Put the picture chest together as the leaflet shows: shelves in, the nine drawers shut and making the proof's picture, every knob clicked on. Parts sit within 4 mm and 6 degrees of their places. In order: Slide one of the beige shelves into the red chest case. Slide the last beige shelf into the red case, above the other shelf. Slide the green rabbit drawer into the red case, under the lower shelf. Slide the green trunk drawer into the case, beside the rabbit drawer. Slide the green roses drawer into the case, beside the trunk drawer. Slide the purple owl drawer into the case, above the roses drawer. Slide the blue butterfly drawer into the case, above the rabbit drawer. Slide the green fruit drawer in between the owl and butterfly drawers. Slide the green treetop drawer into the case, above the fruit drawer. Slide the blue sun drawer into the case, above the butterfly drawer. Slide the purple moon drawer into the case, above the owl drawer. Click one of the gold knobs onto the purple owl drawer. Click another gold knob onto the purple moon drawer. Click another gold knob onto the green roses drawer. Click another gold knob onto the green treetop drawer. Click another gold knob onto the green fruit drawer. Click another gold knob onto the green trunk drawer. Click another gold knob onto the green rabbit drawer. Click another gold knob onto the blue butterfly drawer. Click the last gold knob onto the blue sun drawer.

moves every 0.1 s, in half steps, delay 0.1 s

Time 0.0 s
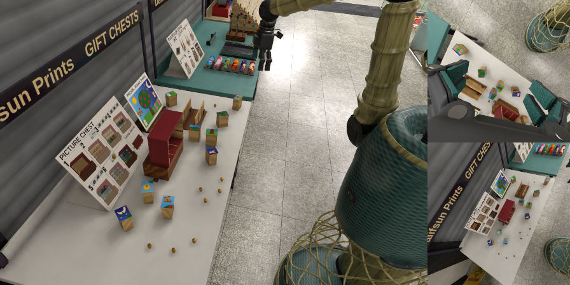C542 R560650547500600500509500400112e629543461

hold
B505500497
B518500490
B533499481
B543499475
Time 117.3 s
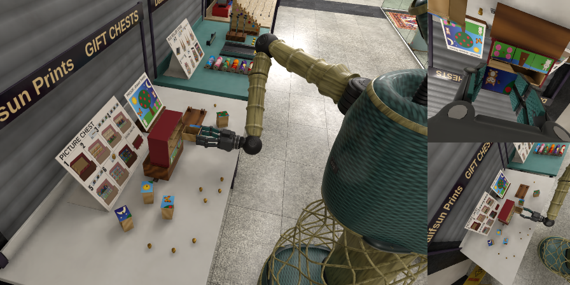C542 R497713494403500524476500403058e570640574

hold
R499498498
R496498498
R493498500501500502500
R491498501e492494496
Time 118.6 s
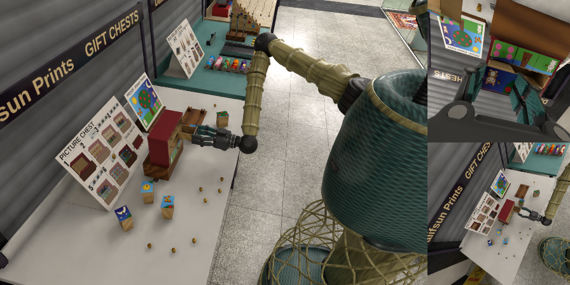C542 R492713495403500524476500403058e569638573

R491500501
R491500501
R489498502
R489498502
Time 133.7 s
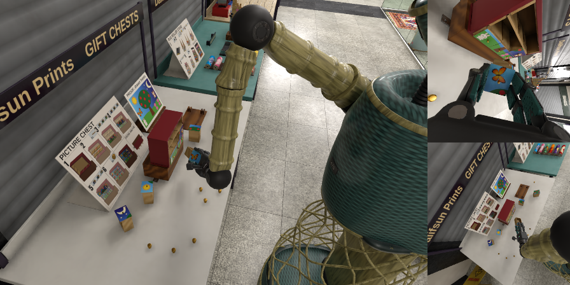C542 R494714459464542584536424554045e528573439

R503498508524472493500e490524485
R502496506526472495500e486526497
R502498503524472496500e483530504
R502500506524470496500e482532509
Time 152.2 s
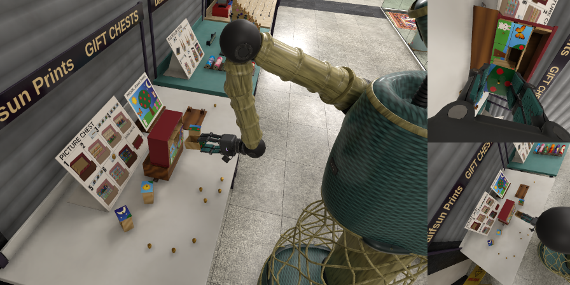C542 R500714482410524536479403510045e521585444

R483494485510484527500
R486496490507488522500
R486498500504492514500
R484500505502496506500
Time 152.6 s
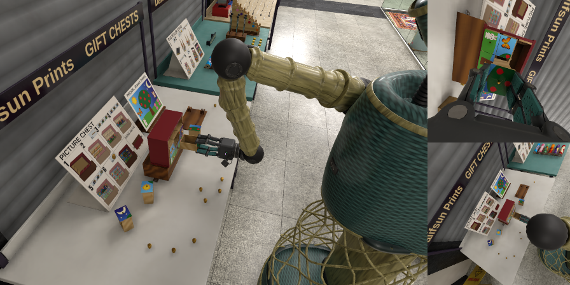C542 R496713478403503525497400501045e516598442

R489500505
hold
hold
hold
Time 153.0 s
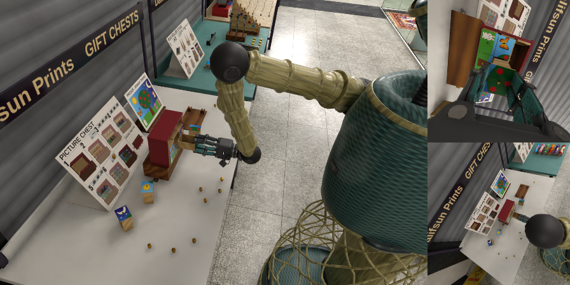C542 R494713479403500523500400500045e516599442

hold
hold
R500500500
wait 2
R498500501501500502500
R496500501
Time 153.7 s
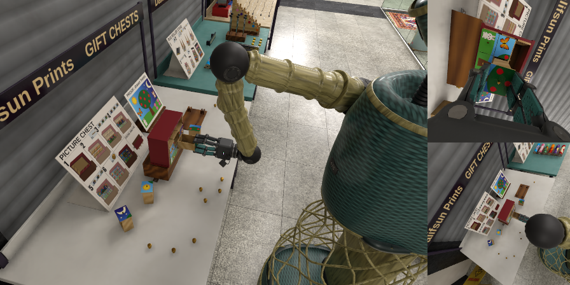C542 R494713479403501523500400500045e516599442

R492500503
R491500504
R489500502
R491500501
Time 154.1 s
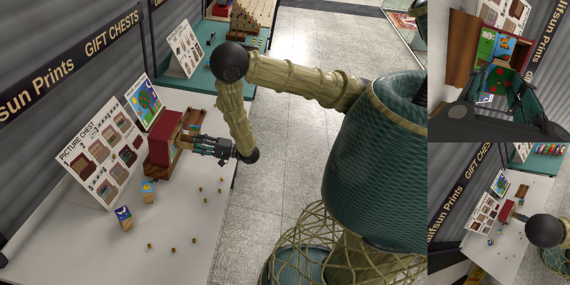C542 R492713480403500523500400500045e516600443

R489498502
R491498504e502498496
R491500504
R491500501
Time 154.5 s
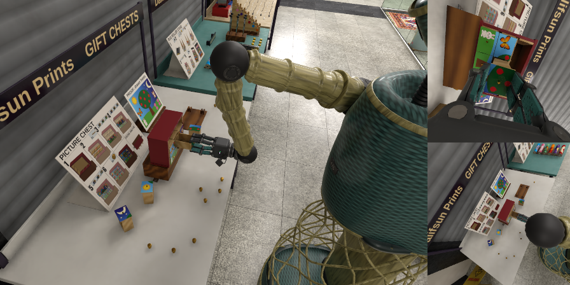C542 R490713480403500523500400500045e516599443

R489498502
R489500502
R489500502
R489500502
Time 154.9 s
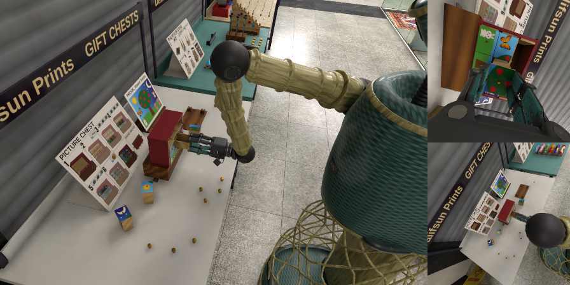C542 R487713481403500523500400500045e516599443

R489498502
R491498501
R491498501
R489500502
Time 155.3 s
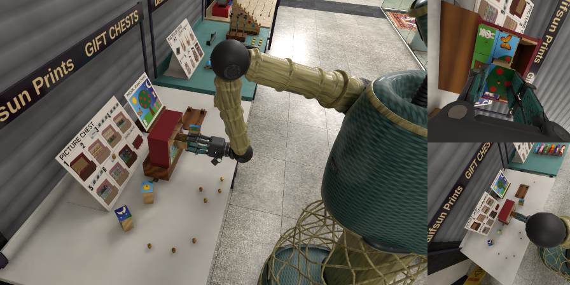C542 R485713481403500523500400500045e516598443

R489500502
R491500501
R491498501
R489498502
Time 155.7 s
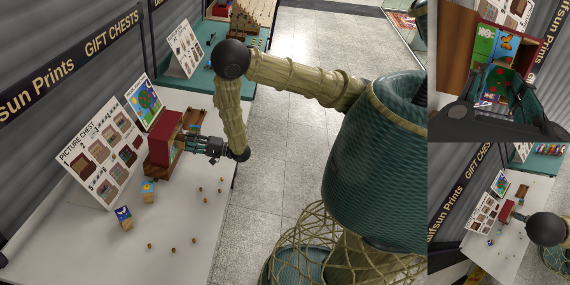C542 R483713482403500523500400500045e516598444

R489500502
R489500502e501502494
R491500504
R492500503
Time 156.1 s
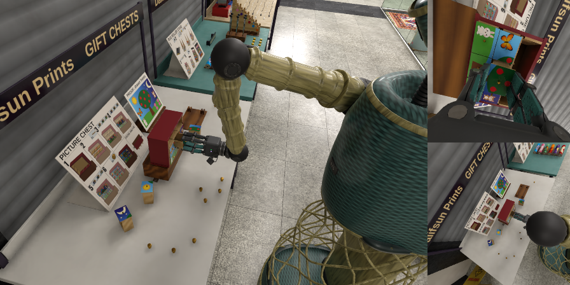C542 R480713482403500523500400500045e516597444

R491500501
R489500502
R489500502
R489500502
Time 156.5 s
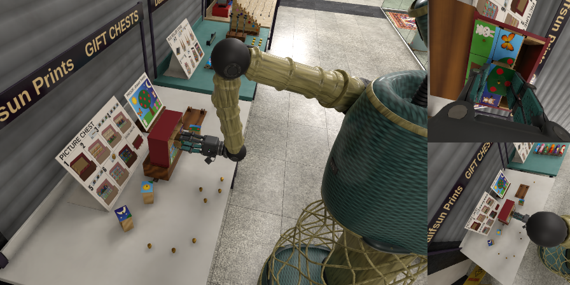C542 R478713483403500523500400500045e516597444

R489500502
R491500501
R494498502
hold
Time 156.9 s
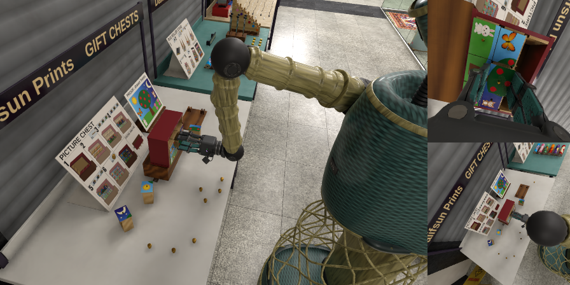C542 R476713484403500523500400500045e516597444

R499500498
hold
hold
hold
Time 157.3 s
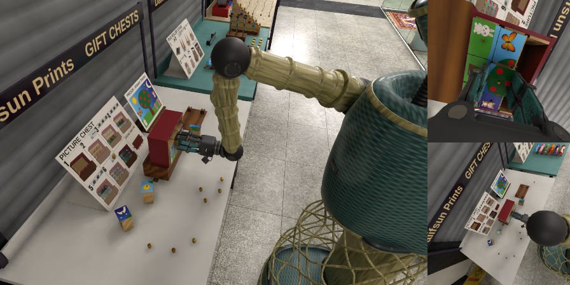C542 R475713484403500523500400500045e516597445

R500500500500500500514
R500500500500500500510
hold
hold
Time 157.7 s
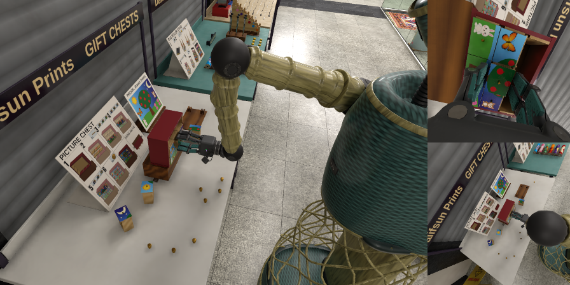C542 R475713484403500523500400500055e516597445

R502498499
R506498498
R508500497
R511500498
R511500498
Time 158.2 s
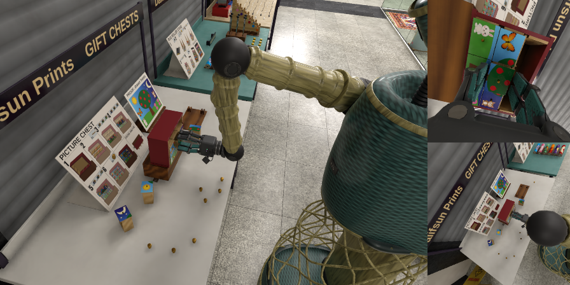C542 R476713483403500523500400500055e516597445

R511500498
R509500499
R506500498
hold
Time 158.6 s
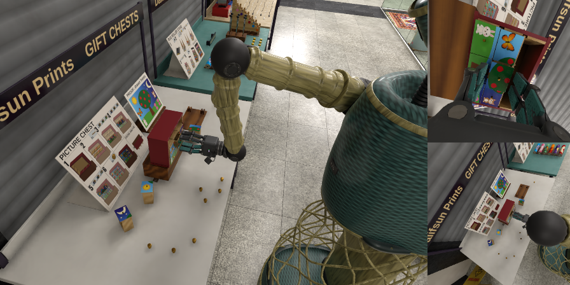C542 R479713483403500523500400500055e516597445

hold
R500498500500500500465
hold
hold
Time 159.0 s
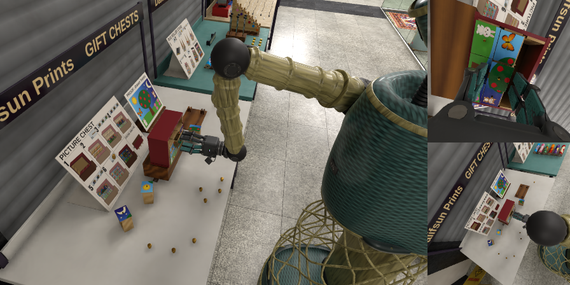C542 R479713483403500523500400500055e516597445

hold
hold
hold
R499500498
R496500501
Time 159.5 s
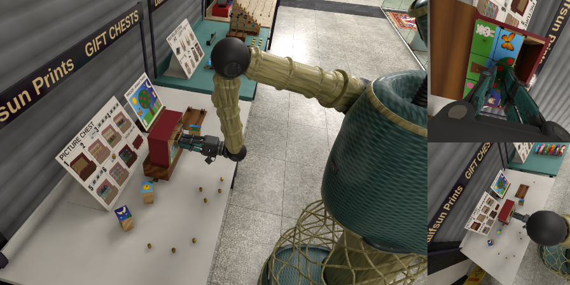C542 R479713483403500523500400500020e516597445

R492500503e501502494
R489500502
R491498501
R492498503
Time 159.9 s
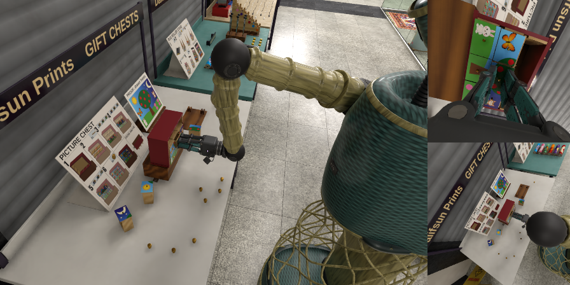C542 R477713483403500523500400500020e516597444

R492500503
R491500501
R491500501
R491498501
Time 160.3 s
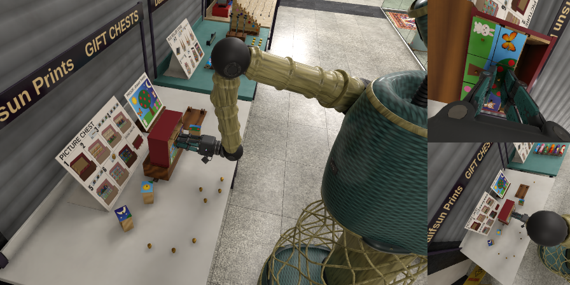C542 R475713484403500523500400500020e516597444

R491498501
R494500502
R500500500
hold
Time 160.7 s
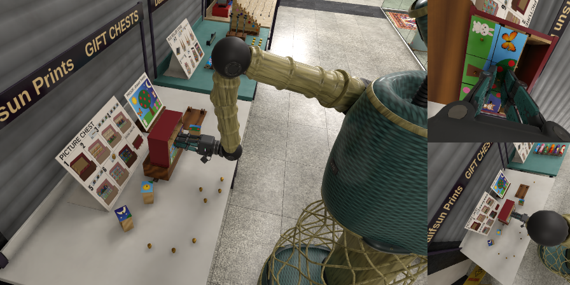C542 R474713484403500523500400500020e517597445

hold
hold
hold
hold
R520500494497502499500
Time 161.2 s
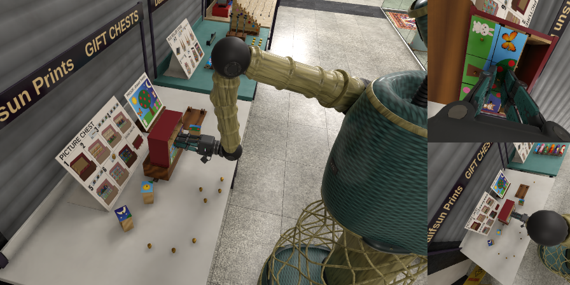C542 R474713484403500523500400500020e516597445

R542500491495502496500
R546500496485502488500
R537500505475504483505
R532502515471508481500e518444546
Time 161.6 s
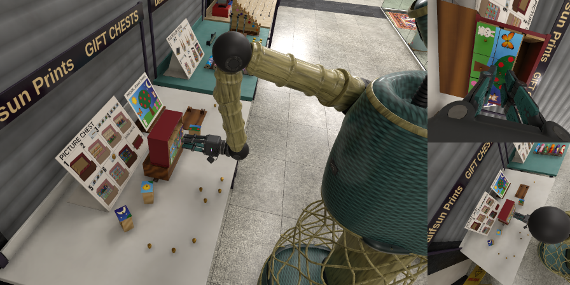C542 R482713483403508525494401508020e517594447

R529504522471508478506
R523502528471508478500
R519500533471512478504
R518500534471514478500e535438568
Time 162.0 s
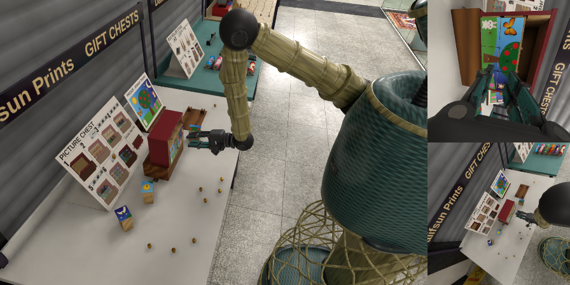C542 R488714488408528528481407531032e522581459

R513500534471514481504
R511500536472514480500
R510500537472514480505e545444571
R506498539472516480500
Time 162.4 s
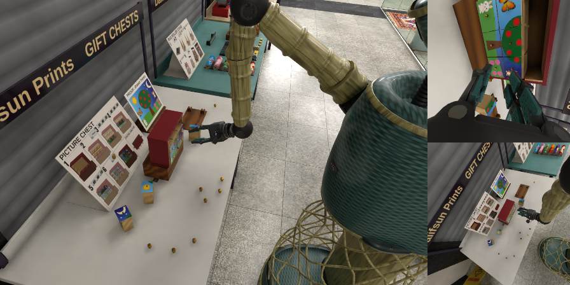C542 R491715496417547529472419552041e530569475

R505498537472516480504
R504498536472518480500
R501498535475518480504e547462553
R499498534475518480500
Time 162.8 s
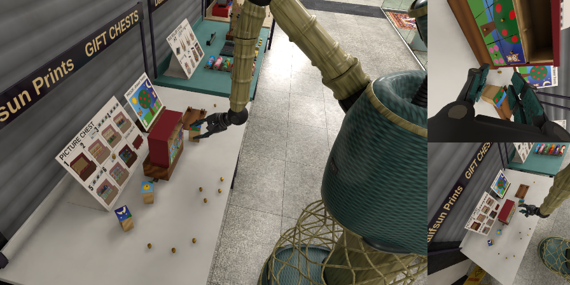C542 R492714505429565527470437571050e540558491

R498498533475520480504
R496498534475520480500
R496498534475520480505
R495498532478522481500
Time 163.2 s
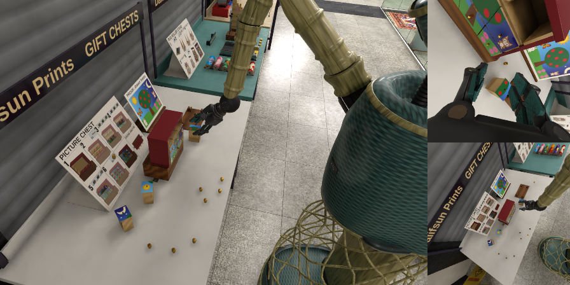C542 R491714512443579523474456586058e549552501

R494500530480522480500
R493500529480522480500
R494500530478522478500
R495500529480522477500
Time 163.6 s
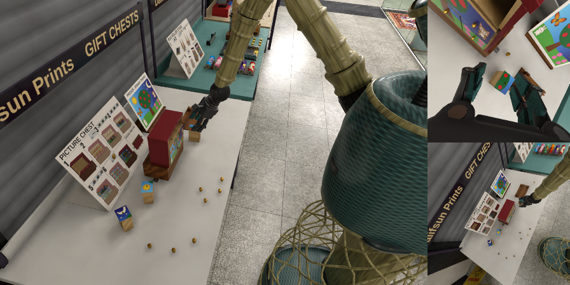C542 R490715518457588518483472594061e553549503

R494502528483522478500
R493506526483524478500
R493508526483524478500
R497512528485522477500e458532458
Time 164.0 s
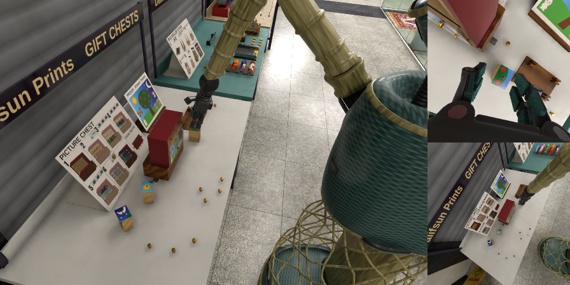C542 R488716526478597509498490599061e548551494

R499516527486522476500e455540465
R499518520490520478500
R500520514493514483500
R502520506495510489500
